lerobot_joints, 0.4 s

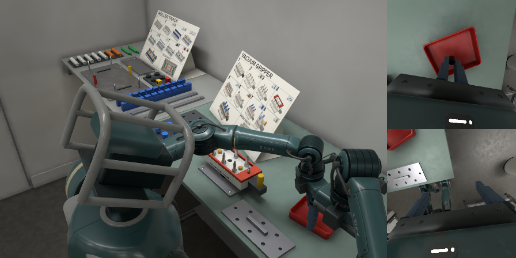R joints 125 59 -88 104 -63 115 -128, 376 -282 200, 0 0 -100, 0 -100 0, 110. L joints 103 -10 -95 48 -81 83 -145, 561 -105 57, 17 -11 -98, -37 -93 4, 13. Torso joints 256. Base. Camera -160 -534 821, 48 69 -54, 82 -57 -1
{"right_j1.pos": 124.6, "right_j2.pos": 58.6, "right_j3.pos": -88.2, "right_j4.pos": 104.3, "right_j5.pos": -62.9, "right_j6.pos": 114.9, "right_j7.pos": -127.9, "right_grip.pos": 100, "left_j1.pos": 103.1, "left_j2.pos": -9.5, "left_j3.pos": -95.0, "left_j4.pos": 47.5, "left_j5.pos": -80.6, "left_j6.pos": 82.8, "left_j7.pos": -144.6, "left_grip.pos": 12, "t1.pos": 255.9, "forward.pos": 0.0, "left.pos": 0.0, "turn_left.pos": 0.0}

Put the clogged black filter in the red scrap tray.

{"right_j1.pos": 124.6, "right_j2.pos": 58.6, "right_j3.pos": -88.2, "right_j4.pos": 104.3, "right_j5.pos": -62.9, "right_j6.pos": 114.9, "right_j7.pos": -127.9, "right_grip.pos": 100, "left_j1.pos": 101.1, "left_j2.pos": -8.6, "left_j3.pos": -96.2, "left_j4.pos": 50.1, "left_j5.pos": -81.7, "left_j6.pos": 80.6, "left_j7.pos": -143.1, "left_grip.pos": 7, "t1.pos": 256.0, "forward.pos": -0.1, "left.pos": 0.1, "turn_left.pos": 0.0}
